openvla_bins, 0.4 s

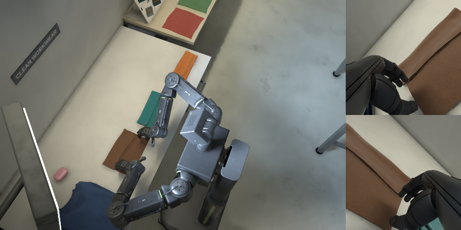R -179 144 1934, -8 47 88, -89 -42 15, 35, tips 12 16 105, 18 63 105, 3 63 105, -11 64 102, -23 65 92. L -281 306 1844, -8 46 88, 86 48 -17, 36, tips 13 -15 105, 18 -63 105, 3 -63 105, -11 -64 102, -23 -65 92. Base. Camera 2641, 3 -49 -87

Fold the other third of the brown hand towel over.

128 131 134 128 127 126 110 128 128 128 128 128 128 128 128 128 128 128 128 128 128 128 130 131 134 128 126 125 112 128 128 128 128 128 128 128 128 128 128 128 128 128 128 128 128 128 128
